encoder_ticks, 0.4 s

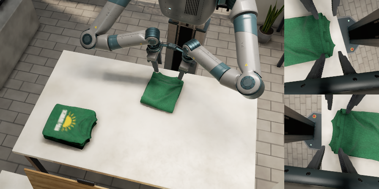R joints 45 29 -85 143 55 -101 16, 260 -66 83, -11 12 -99, 99 1 -11, 46. L joints 73 26 -115 144 57 -76 32, 262 76 86, -12 -11 -99, -99 1 12, 46. Torso joints 809. Base. Camera 1282 241 1405, -51 -20 -84, -37 93 0
2556,2376,1083,3675,2675,902,2231,46,2876,2342,742,3681,2693,1188,2414,46,809,0,0,2048

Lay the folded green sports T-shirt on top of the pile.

2562,2377,1085,3672,2690,906,2229,46,2879,2342,745,3682,2701,1190,2413,46,809,0,0,2048
